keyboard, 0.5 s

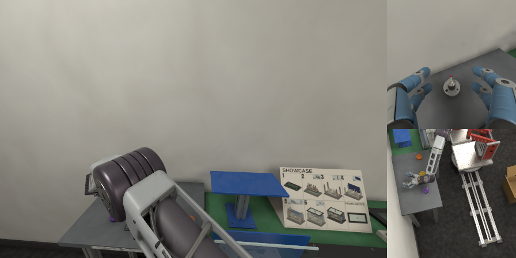R -284 513 594, 39 54 75, 88 1 -47, 80, tips 18 -48 146, 18 48 147, -18 48 147, -18 -48 147. Camera 1511, 0 34 94, 100 0 0

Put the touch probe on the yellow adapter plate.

> d8 f59 w21
